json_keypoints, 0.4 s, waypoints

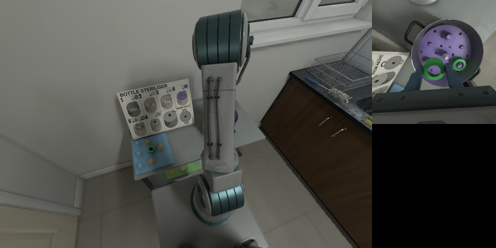R 478 -216 235, 0 1 -100, -75 -66 -1, 44. Base. Head -18 52. Camera -5 127 781, 58 -19 -79, -31 -95 0
{"arm": {"points": [477.6, -216.6, 354.8, 501.9, -194.5, 235.0, 453.4, -236.7, 234.6]}, "base": [0.0, 0.0, 0.000], "head": [-0.316, 0.915]}

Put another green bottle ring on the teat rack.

{"arm": {"points": [479.1, -280.2, 319.9, 499.4, -264.5, 199.9, 457.8, -294.8, 200.0]}, "head": [-0.317, 0.915]}
